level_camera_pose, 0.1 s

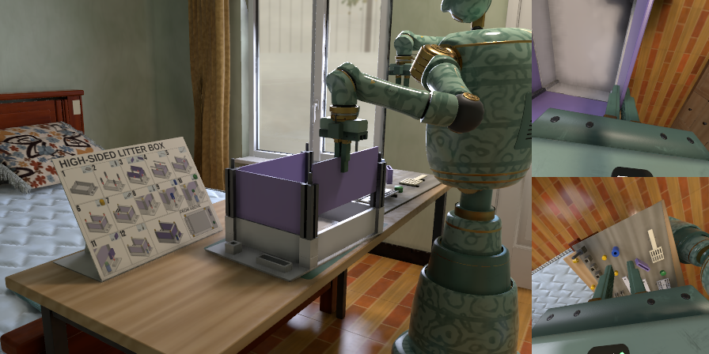R 576 132 2082, 0 100 0, 64 0 -77, 24. L 190 258 1181, 0 100 1, 76 0 -65, 5. Base. Camera 1265, 0 23 97, 100 0 0
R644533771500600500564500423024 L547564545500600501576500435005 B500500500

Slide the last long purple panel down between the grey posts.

L548566545500600501576500435000
